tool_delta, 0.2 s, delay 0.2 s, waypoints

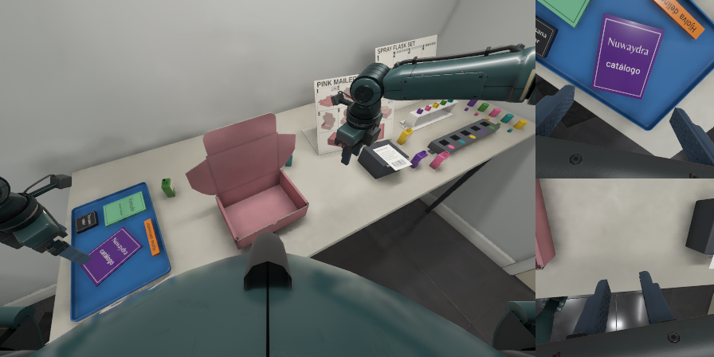R 228 396 415, 14 99 9, 75 -16 64, 34. L -456 462 193, 0 100 0, 82 0 -58, 110. Base. Head 0 50. Camera 598, 0 77 64, 100 0 0

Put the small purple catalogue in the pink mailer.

R500499500500500501500 L506498519 E501500
